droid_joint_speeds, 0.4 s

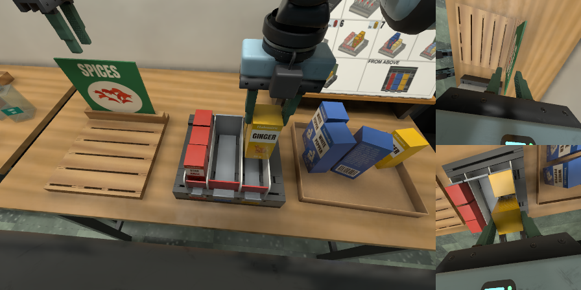R joints 148 23 -102 106 117 -84 79, 431 -61 1044, -1 0 -100, 0 -100 0, 51. L joints 142 45 -97 76 -76 103 -58, 574 333 1089, 0 0 -100, 100 0 0, 28. Torso joints 390. Base. Camera 193 6 1283, 58 5 -81, 8 -100 0

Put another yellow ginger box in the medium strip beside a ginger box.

[-0.01, -0.01, -0.06, -0.01, -0.02, 0.05, -0.02, 0.59, 0.00, 0.00, 0.00, -0.01, 0.00, 0.00, 0.00, 0.75, -0.002, 0.000, 0.000, 0.000]
